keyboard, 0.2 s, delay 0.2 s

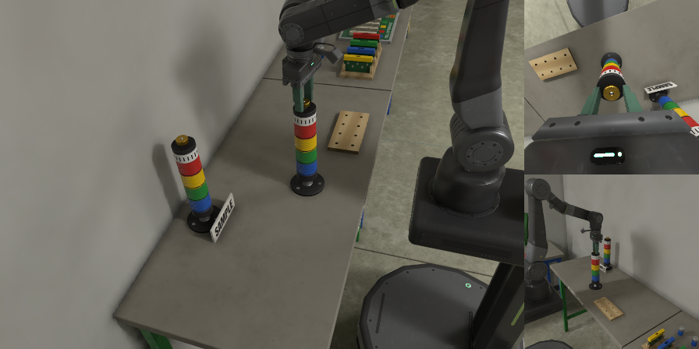R 41 620 907, 0 100 0, -51 0 -86, 40. Base. Camera 911, -7 69 72, 99 10 0

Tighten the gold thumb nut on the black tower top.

> s1 x40
